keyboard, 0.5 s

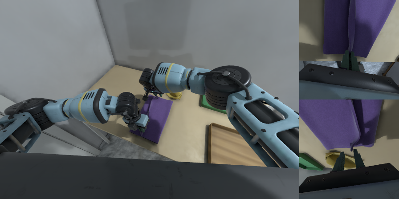R 59 503 442, 33 90 28, -91 22 36, 27. L -39 509 202, 24 97 -10, 90 -26 -35, 4. Base. Head 3 52. Camera 564, 0 78 62, 100 0 0

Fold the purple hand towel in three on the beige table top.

R> d4 f5 s1 i2 j9 z28 L> x4
